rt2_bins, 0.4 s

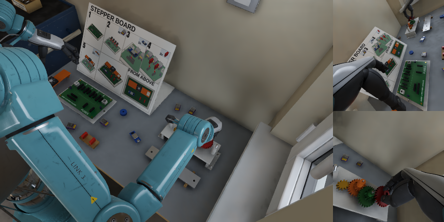R 296 -594 107, 4 -4 -100, 85 -52 5, 11, tips 15 33 125, 22 58 125, 4 59 125. L 367 -15 180, 0 0 -100, -59 80 0, 96, tips 15 12 123, 21 -106 124, 4 -106 125. Base. Camera -120 -539 786, 57 12 -81, 31 -95 7

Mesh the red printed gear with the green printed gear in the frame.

0 128 127 123 128 128 128 255 128 131 126 127 125 127 128 127 127 128 128 128 128 128 128 0 128 128 128 128 128 128 128 128 128 128 128 128
